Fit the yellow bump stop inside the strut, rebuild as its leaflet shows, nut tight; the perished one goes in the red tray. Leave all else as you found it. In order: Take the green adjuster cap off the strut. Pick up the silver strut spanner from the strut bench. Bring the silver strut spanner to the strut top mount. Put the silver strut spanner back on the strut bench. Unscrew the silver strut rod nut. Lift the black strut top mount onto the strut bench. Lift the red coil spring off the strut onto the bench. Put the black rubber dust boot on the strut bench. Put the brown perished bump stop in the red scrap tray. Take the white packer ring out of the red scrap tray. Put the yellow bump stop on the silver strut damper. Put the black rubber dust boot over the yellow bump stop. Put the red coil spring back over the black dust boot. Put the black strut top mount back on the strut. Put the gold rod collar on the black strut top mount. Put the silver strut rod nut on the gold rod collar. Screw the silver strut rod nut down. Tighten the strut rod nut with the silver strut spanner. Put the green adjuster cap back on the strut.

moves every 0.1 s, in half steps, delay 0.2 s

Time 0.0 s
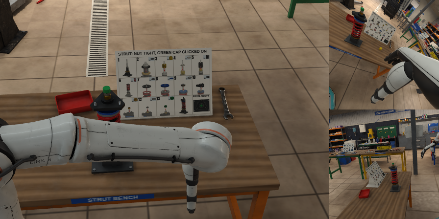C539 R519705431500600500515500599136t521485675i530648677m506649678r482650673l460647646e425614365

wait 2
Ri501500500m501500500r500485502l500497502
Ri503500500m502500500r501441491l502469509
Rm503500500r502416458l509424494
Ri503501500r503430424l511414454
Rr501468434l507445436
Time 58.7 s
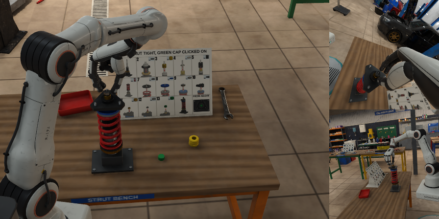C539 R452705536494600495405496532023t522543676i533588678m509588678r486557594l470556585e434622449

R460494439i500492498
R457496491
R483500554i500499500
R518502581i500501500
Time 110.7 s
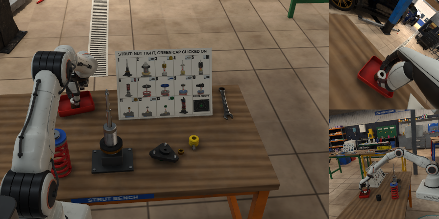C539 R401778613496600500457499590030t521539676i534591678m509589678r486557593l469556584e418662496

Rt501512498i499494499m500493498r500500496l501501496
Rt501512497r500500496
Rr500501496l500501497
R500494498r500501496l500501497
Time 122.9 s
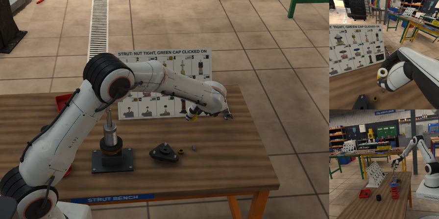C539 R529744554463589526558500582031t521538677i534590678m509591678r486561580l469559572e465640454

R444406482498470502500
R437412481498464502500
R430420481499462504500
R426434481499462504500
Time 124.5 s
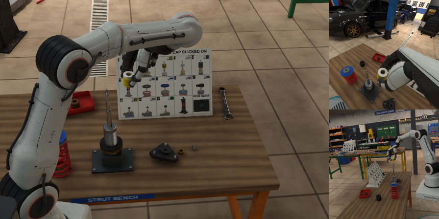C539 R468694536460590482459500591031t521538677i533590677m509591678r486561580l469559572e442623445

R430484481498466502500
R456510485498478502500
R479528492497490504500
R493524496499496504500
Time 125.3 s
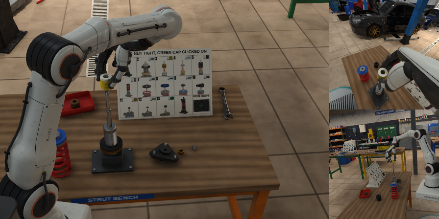C539 R452694531466589470435500576031t521538677i533590677m509591678r486561580l469559572e437622447

Rt500512497
R499500496
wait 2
R500498498
hold
R500500498
R498512498
R499528496
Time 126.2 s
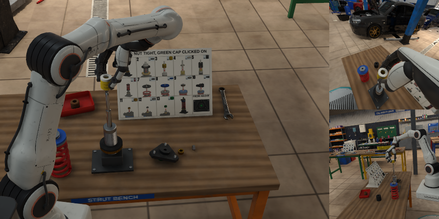C539 R452694531466589470435500576031t521538676i533590677m509591678r486561580l469559572e437622447

R498548498
R498562498
R496570497
R498572498500500500500
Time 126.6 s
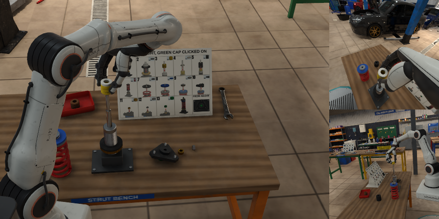C539 R452700530466589470435500576031t521538676i533590677m509591678r486561580l469559572e437623447

R498562498
R498556498
R498546498
R501546496
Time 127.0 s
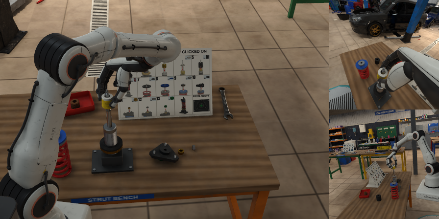C539 R451715530465589469435501576031t521538676i533590677m509591678r486561580l469559572e440625451

R501550496
R499550494
R501550494
R501546496
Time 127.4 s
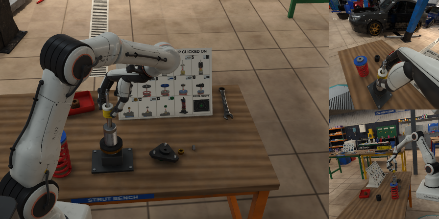C539 R451726530465589470435500576030t521539676i534590677m509591679r486561580l469559572e442627454

R499538496
R499528496t501509498i500497499m500493497
R499514496t500503499i500499500m500498499
Rt500499500i500501500m500501500
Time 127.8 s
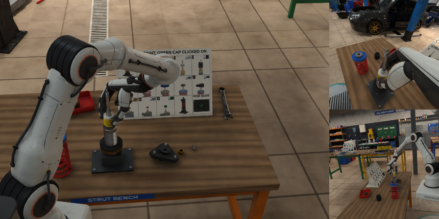C539 R452735530465589470435500576031t521539676i534591677m509591679r486561580l469559572e445629457

Rt500499500i500501500m500501500
Rt500498500i500502500m500502500
Rt500497500i500502500m500502500
R500498498t500494500i500506500m500507500r500499502l500499502
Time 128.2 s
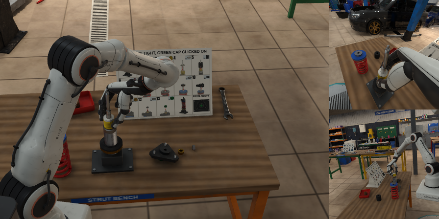C539 R451738530466589470435500576033t521538676i534592678m509593679r486561580l469559572e445630457

Rt500491500i500510500m500511499r500500505
Rt501494500r500499506l501497507
Rm500504499r500499504l501499504
Ri500502500m500501500r500495506l501498508
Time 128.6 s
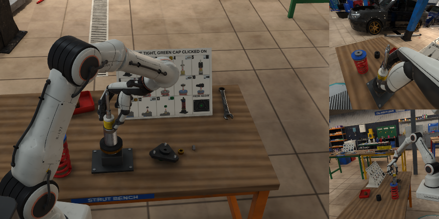C539 R452738530466589470435500576046t521532676i534598678m509600678r486561582l468558574e445630457

Rr500497506
Rr500499506l501499505
Rr500500503
Rm500499500r500500502
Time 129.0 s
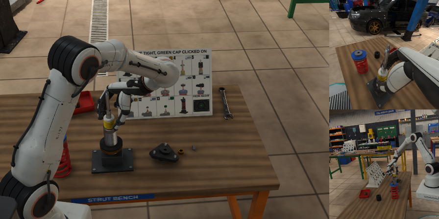C539 R452738530466589470435500576054t521529676i534604678m509605678r486557590l469556582e445630457

hold
hold
R498478498r500500501
R498456498
R500428500
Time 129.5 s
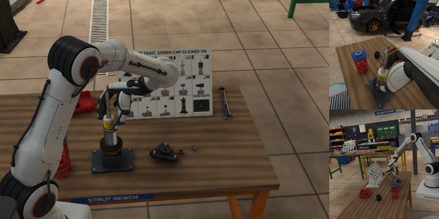C539 R452738530466589470435500576054t521529676i534604678m509604678r486557593l470555584e445630457

R500408502
R500396500
R498392500
R498388500
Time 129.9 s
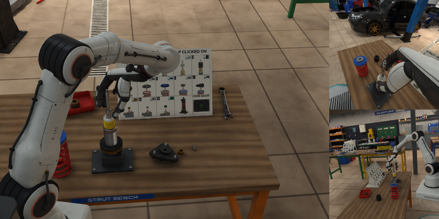C539 R452721531466589471435500576054t521529676i534604678m509604678r486557594l470555584e441626453

R496392499
R494390501
R483394503498498502500t500497500i500504500m500504500
R454432515498492502500t500491500i500509500m500509500
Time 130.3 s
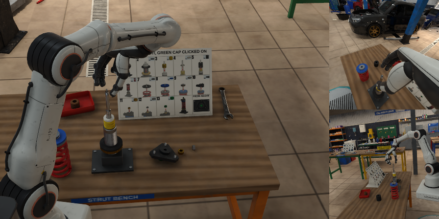C539 R451698531466589471435500576054t521529676i534604678m509604678r486557594l470555584e437623447

R424482531498488502500
R410526539498486502500
R415550537500488502500
R415562535502488502500
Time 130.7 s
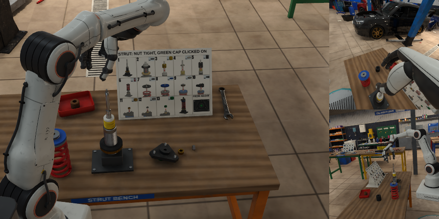C539 R440687535468589468430501572070t521521676i534612678m509612678r486557594l470555584e433622447

R417564534502488500500
R415568533502488500500
R419564536502490500500
R417564536504490501500
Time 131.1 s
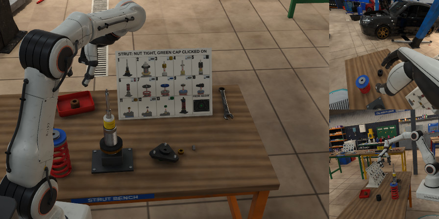C539 R422700543472589464423502564071t521520676i534613678m509613678r486557594l470556584e430624454

R417562536504490501500
R419562534504490501500
R419564534504490503500
R422570533502490502500
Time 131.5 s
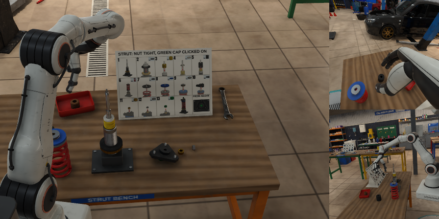C539 R406712550475589462419502558071t521520676i534613678m509613678r486557594l470556584e427628464

R429578528502492500500
R440588522504494501500
R456596515504496501500
R474604509
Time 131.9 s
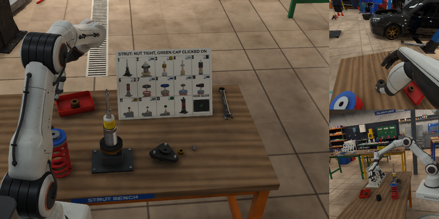C539 R388730558478588459414502550071t521520676i534613678m509613678r486557594l470556584e422636475

R487608503504500501500
R496608499
R500600498
R502580498
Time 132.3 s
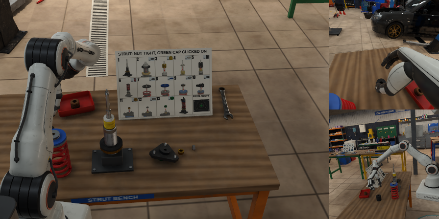C539 R383752561479589459413501548071t521520676i534613678m509613678r486557594l470556584e420645484

R502554498
R502524498
R503506496
hold
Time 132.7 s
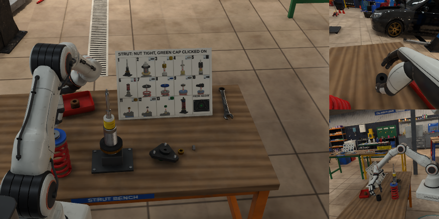C539 R383768561478589460413501549071t521520676i534613678m509613678r486557594l470556584e421652490

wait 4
R502498498
hold
hold
hold
R500510498t500504500i500499500m500499500
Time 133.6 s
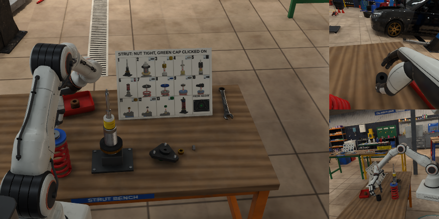C539 R383768561478589460413501549071t521520676i534613678m509613678r486557594l470556584e421652490

R500524498t500508500i499497500m500497500r500501498l500500499
R502540498t500503500i500499500m500499500r499500500l500500501
R504548501t500498500i500499500
R502544500r500500501
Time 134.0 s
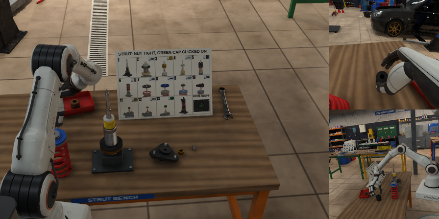C539 R383772561478589460413501549065t522525676i534611678m509611678r486557593l470556584e421654491

R500532498
R500514498
hold
hold
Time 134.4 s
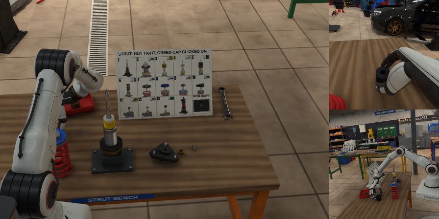C539 R383780561478589460413501549068t521522676i534611678m509612678r486557594l470555585e422659495

Rt500503500i500497500m500498500
Rt500505500i500495500m500495500
hold
Rt500504500i500496500m500495500
